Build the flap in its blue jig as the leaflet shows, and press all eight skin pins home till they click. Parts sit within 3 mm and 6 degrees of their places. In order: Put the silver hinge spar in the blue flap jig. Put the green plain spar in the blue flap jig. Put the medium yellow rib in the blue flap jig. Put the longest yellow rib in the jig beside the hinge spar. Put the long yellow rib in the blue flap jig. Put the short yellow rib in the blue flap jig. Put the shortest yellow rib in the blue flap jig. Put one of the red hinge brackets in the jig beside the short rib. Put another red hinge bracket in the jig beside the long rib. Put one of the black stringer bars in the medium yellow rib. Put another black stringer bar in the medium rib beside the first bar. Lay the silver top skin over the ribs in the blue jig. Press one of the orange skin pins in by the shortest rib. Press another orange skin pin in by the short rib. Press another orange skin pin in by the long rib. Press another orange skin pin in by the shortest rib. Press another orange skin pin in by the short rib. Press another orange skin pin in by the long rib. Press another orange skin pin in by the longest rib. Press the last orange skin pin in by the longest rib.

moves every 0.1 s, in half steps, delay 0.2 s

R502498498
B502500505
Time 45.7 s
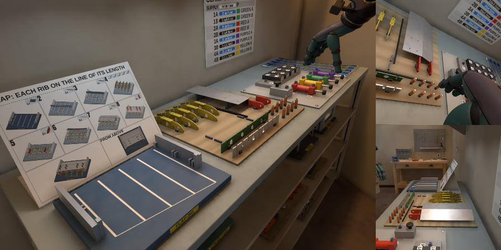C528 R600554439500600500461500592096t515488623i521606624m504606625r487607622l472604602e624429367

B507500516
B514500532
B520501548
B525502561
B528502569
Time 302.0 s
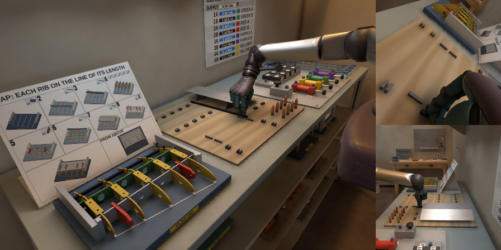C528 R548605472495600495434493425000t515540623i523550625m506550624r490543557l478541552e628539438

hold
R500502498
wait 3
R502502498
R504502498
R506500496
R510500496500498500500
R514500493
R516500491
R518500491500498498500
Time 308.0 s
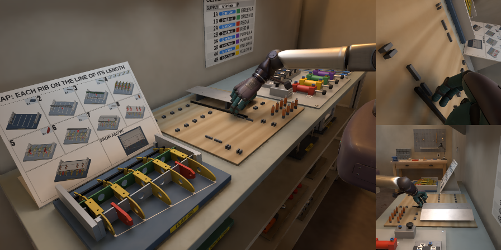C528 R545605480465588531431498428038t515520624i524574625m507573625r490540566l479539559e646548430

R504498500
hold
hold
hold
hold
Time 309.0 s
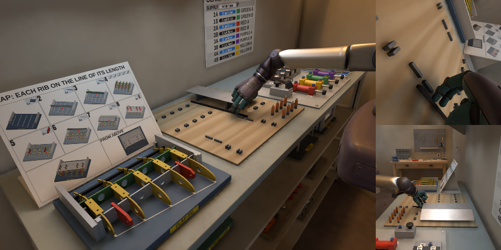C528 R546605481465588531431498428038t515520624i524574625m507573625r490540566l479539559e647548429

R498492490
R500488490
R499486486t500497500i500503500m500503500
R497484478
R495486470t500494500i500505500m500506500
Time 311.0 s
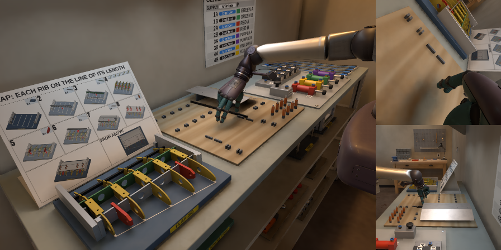C528 R533602464484598510434496425096t515489623i524604625m506605626r490540566l479539559e631539437

R496514498
R498512498
R500510498
hold
hold
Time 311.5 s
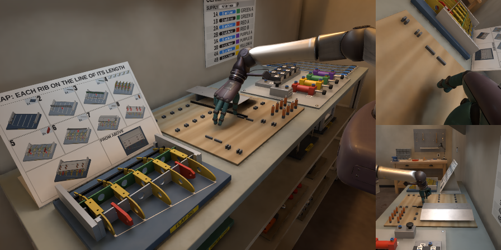C528 R531605463488599504434495425096t516488623i524604625m506606626r490540566l479539559e626539439

hold
hold
hold
R500498498
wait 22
R500500498
hold
R500500502
R502500504
R504498504
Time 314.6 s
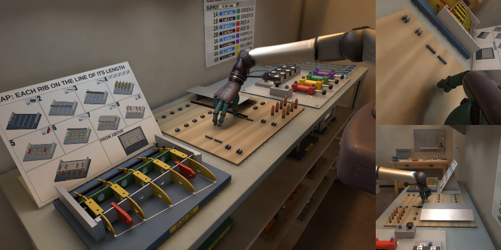C528 R531606463488599504434495425096t516488623i524604625m507606626r490540566l479539559e626539439

R506498504
R506498504
hold
hold
hold
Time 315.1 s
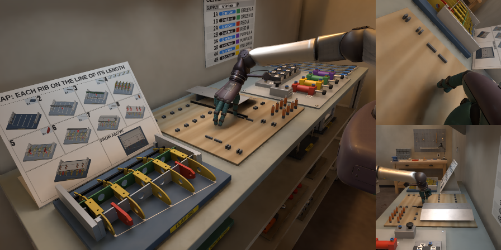C528 R531606464488599504434495425096t516488623i524604625m507606626r490540566l479539559e626540439

hold
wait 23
R502498500
hold
R504498502e498508500
R504498502
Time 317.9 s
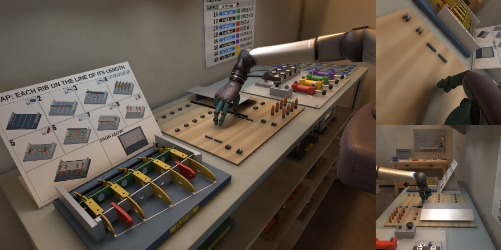C528 R532606464488599504434495425096t516488623i524604625m507606626r490540566l479539559e626540439

hold
hold
hold
hold
hold
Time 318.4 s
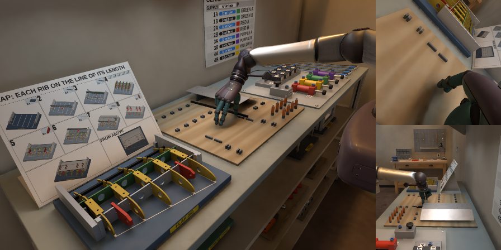C528 R532606465488599504434495425096t516488623i524604625m507606626r490540566l479539559e626540438

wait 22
R504500500
R504500502
R508500504
R508498506
R510498507
R510498507
R508498508
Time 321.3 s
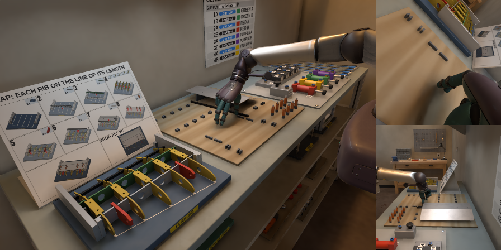C528 R533606466488599504434495425096t516488623i524604625m507606626r490540566l479539559e626540438

R508498508
R508498508
R506498506
hold
hold
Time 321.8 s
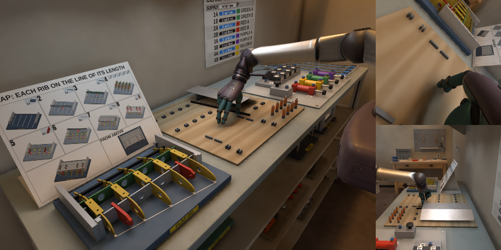C528 R535606467488599504434495425096t516488623i524604625m507606626r490540566l479539559e627540438

hold
hold
hold
hold
hold
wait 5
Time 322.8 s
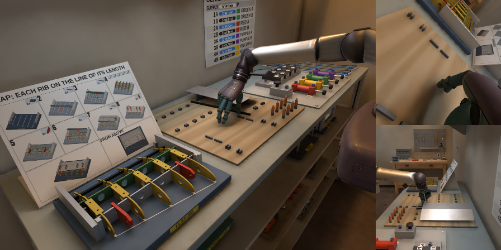C528 R535606468488599504434495425096t516488623i524604625m507606626r490540566l479539559e627540438

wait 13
R502496498
R500492496
R500486496
R500480494t500501501i500501500m500499500
R506480490
R511482487t500503501i500498501m500497500
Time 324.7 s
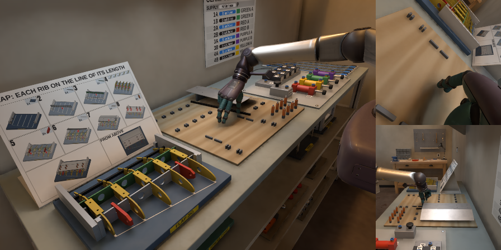C528 R535605468488599504434495425096t516488623i524604625m507606626r490540566l479539559e627540438

R519486485500498498500m500498500
R525488489t500507501i500493501m500495500
R530492503500498494500i500490500m500490500
R533494518498498492500t499509500m500488500
R532498530498496490500t499511500i500495498m500488500e486498503
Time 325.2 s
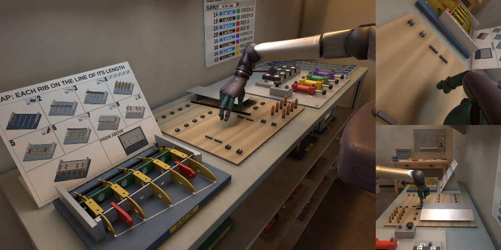C528 R537602466489599504434496425094t516492624i524600626m506602625r490540566l479539559e629538438

R532500536498496490500t500511500i500492499m500488500
R532500538497496488500t500511500i500489500m500488500
R534500540499496488500t500511500i500488500m500488500
R532498540499496488500t500510500i500488500m500488500
R530498539499496488500t500510500i500488500m500488500
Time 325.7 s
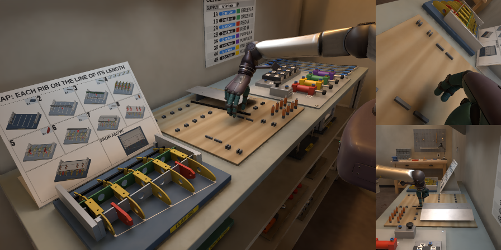C528 R544602471494600502436498423060t515508625i524585625m506582626r490540566l479539559e628537438

R523502529t500509500i500488500m500489500
R517508517t500510500i500494500m500494500
R510510507500498498500t500509500i500494500m500496500
R506510502t500503499i500497499m500497499
Rt500504500i500497500m500499500
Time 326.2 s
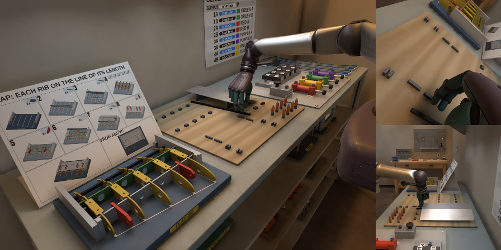C528 R549602478501600501437502422027t515524625i524567626m506565626r490540566l479539559e623535439

Rt500504499m500498499
Rt500502500m500501500
hold
R500498498
hold
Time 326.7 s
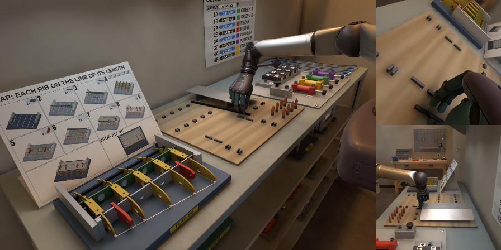C528 R550604479501600501438502422017t515531624i524563626m506563625r490540566l479539559e623536439

Ri500499500
R504502498498502502500t500505499i500497499m500498499r500500499l500500499
R506506496496502504500t500499500i500499500m500500501r500500501l500500501
R506510496t500503499i500498499m500498499r499500500l501500500
R504510496t501507498i499496499m500497499r500500498l500500498
Rt500501500i500499500m500499500r500500501l500499500
R500504498t500502500i500499500m500498500r500500499l500500499
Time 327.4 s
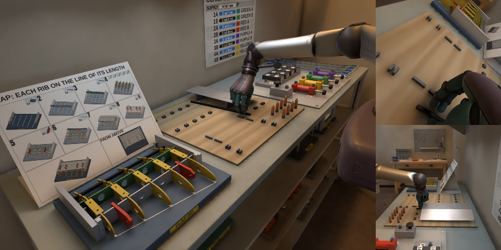C528 R551605479500600499437499422013t515533624i524560625m506562625r490540566l479539559e623537439

Rt499496502i500503501m500501501r500500501l500500501
R500500498
Rr500500501
Rt500499500
hold
hold
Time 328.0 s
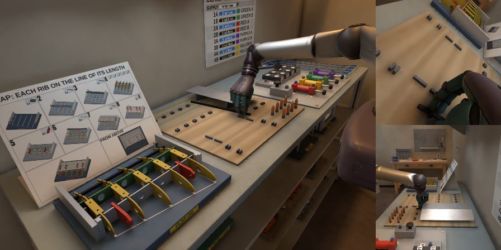C528 R551606479500600499437499422014t515532625i523561625m506561625r490540566l478539559e623538439

R500500496
hold
R500502496
hold
hold
hold
R500498498
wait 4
R500500498
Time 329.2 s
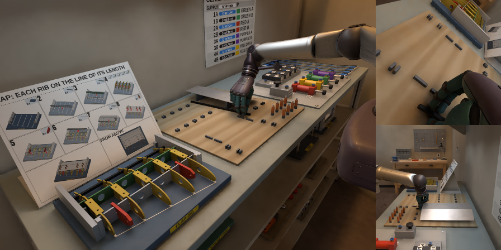C528 R550606479500600499437499422014t515532624i523561625m506561625r490540566l478539559e623538439

hold
hold
R500500496
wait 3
Rt500506500i500495500m500495500
hold
Rt500507500i500494500m500495500
Rt501508499i500494500m500494500
Rt501509499i500494500m500494500
R500500496t501505498i500498499m500499499
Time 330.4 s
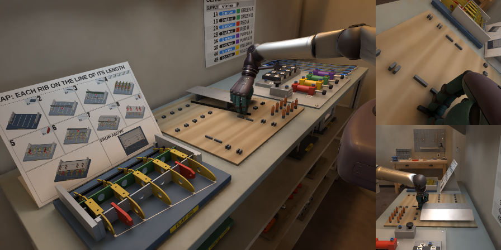C528 R551606479500600500437499422006t514534626i523555626m506556626r490540566l478539559e623538439

R500500498t501509497i499497498m499498498r500500499
R500498498t501514495i499496497m499496497r500500497l501500497
R500498498t501515495i499495497m500495497
Rt501513496i499494498r500500497
Rr500500497l501501498
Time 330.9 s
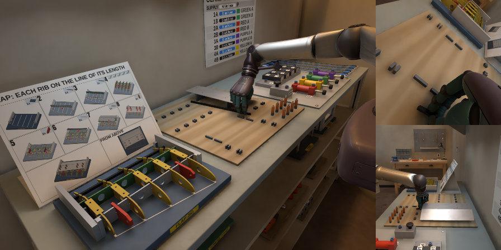C528 R551606479500600499437499422002t515537625i524554625m506555625r490540565l479539558e623538439

R500500498l501501498
Rm499494497r500500497l500500498
Rl500500498
Rr500501497l500500498
hold
Rr500501498l500501498
hold
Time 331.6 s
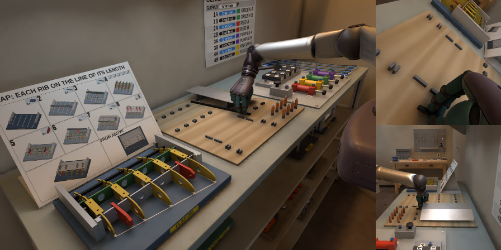C528 R550606479500600499437499422001t515538625i524554626m506555625r490541558l479540553e623538439

hold
R502498496498500500500r499501499l500501499
R502496496
R502492494498500498500
R504490494498500496500
R509488490
R517490485498500496500
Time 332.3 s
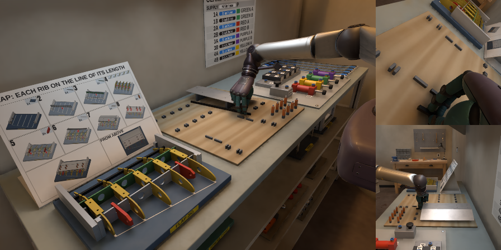C528 R551606478500600498437499422001t515538625i524554626m506555625r490542556l478542551e623538439

R523492481
R527494477
R533496472
R538498468e553502485
R544498466
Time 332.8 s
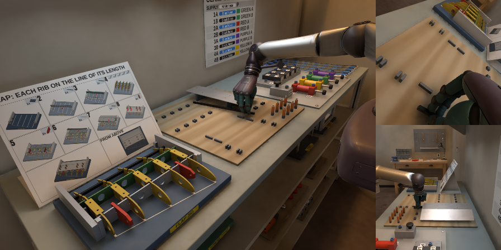C528 R554605476502600497437499422001t515538625i524554626m506555625r490542556l478542551e626536439

R546498464
R546496466
R546498466t502512496i498493497m499495498r500501500
R546498466
R546498464
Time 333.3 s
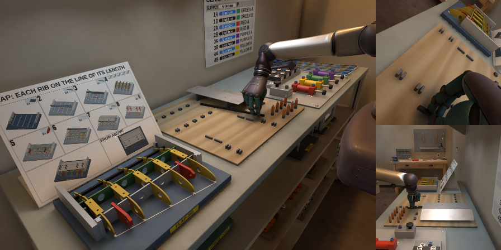C528 R562604469502600497437499422001t515538625i524554626m506555625r490542556l478542551e637535436

R546498464
R546498464
R537502470500500502500e541502478
R525504479e533508480
R513506485502500504500
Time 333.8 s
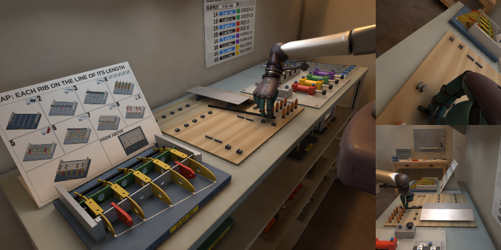C528 R571604463502600497437499422001t515538625i524554625m506555625r490543556l478542551e647534431

R507508490
R506506492
R504504494502500502500
hold
R502500496
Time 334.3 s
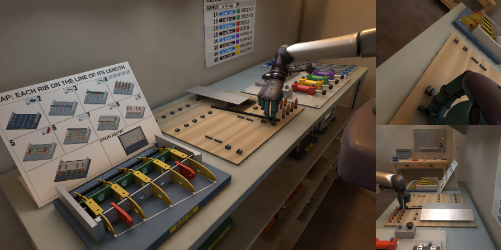C528 R574606461500600498437499422001t515538625i524554625m506555625r490543556l478542551e651535428

hold
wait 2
Rt501509497i499495498m500496498
Rt500503499i500498499m500499499
Rt500499500i500501500m500501500
Rt500497500i500503500m500503500
